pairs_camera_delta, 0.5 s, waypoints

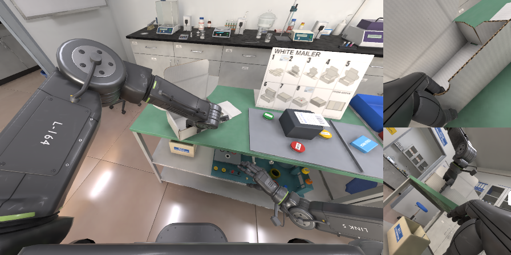R 227 208 548, -46 6 89, -45 -88 -17, 81, tips 13 -10 103, 18 88 105, 3 90 105, -11 90 102, -23 85 87. L 25 14 594, 0 67 74, 43 67 -60, 0, tips 14 -32 104, 19 -43 105, 4 -43 105, -10 -41 103, -23 -40 92. Base. Head 0 48. Camera 1276, 0 -67 -75

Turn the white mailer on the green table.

R: grip=-1 thumb thumb_x=+0 thumb_y=+0 thumb_z=+1 index index_x=+0 index_y=+1 index_z=+0 middle middle_x=+0 middle_y=+0 middle_z=+0 ring ring_x=+0 ring_y=+0 ring_z=+0 little little_x=+0 little_y=+2 little_z=-1 | L: position x=-2 y=+0 z=+0 rotation rx=+0.0 ry=+0.3 rz=+0.4 grip=+1 thumb thumb_x=+2 thumb_y=-24 thumb_z=-11 index index_x=-3 index_y=+12 index_z=-6 middle middle_x=+0 middle_y=+6 middle_z=-3 ring ring_x=+1 ring_y=+5 ring_z=-2 little little_x=+0 little_y=+1 little_z=+0 | base forward=+0 left=+0 turn_left=+0.0 | head pan=-0.1 tilt=+0.0
